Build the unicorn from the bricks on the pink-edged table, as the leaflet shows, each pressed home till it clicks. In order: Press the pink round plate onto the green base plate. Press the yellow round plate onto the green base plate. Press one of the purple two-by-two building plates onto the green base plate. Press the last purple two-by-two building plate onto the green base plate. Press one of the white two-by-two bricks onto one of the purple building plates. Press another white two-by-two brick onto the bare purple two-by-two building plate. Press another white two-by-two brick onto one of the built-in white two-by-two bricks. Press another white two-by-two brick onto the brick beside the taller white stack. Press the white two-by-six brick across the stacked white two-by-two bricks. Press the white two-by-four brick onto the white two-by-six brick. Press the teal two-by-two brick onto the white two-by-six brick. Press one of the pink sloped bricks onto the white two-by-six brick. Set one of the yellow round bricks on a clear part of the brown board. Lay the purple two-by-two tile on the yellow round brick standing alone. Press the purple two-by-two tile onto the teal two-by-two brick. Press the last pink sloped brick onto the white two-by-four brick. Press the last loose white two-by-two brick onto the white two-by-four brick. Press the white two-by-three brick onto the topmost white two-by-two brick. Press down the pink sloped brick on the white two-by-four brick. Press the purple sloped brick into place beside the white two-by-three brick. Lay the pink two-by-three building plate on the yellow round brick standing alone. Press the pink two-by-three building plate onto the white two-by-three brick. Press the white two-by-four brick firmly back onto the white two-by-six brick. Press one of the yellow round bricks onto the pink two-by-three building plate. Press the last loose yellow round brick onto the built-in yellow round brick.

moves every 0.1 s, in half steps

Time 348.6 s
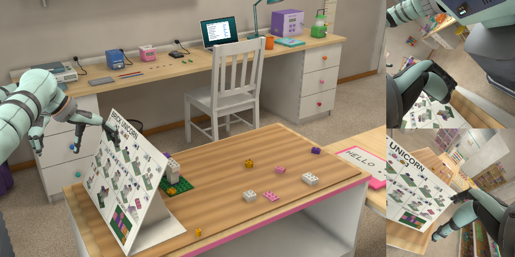C526 R435615464503600501595497532081t513490603i518589604m503589605e401579383 L375645510500600497493503600000t518463567i515460605m505463563e337623593

B504427561
B504426560
B504426560
B504426561
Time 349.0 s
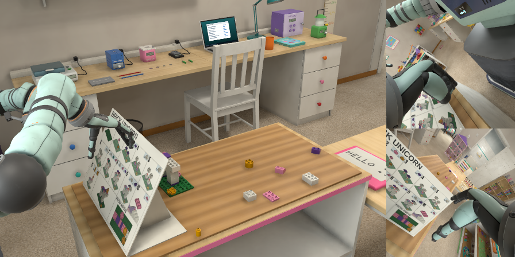C526 R445615459502600502587497549081t513490603i518589604m503589605e427579373 L377645493500600497474503597000t518463567i515460605m505463563e324623567

B504426560
B504426560
B504428559
B504429559
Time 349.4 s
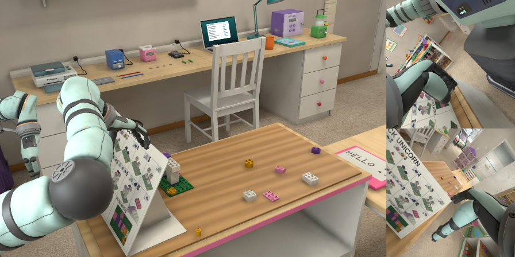C526 R456615456502600502576497565081t513490603i518589604m503589605e454579368 L383645477501600497457503590000t518463567i515460605m505463563e317623540

B504430558
B503432556
B503433554
B503435553
